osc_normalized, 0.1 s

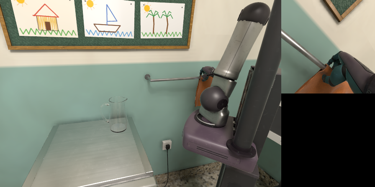R 181 -456 302, 34 -59 -73, 52 -53 67, 20, tips 15 22 124, 15 71 126, 6 43 74, -10 40 66, -21 39 60. Camera 35 695 576, 47 -81 -36, -86 -51 1

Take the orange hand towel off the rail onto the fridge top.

[0.000, 0.000, 0.000, 0.000, 0.000, 0.000, 0.71, 0.000, 0.008, 0.000, 0.000, -0.007, 0.000, 0.000, 0.000, 0.000, 0.000, 0.000, 0.000, 0.000, 0.000, 0.000]
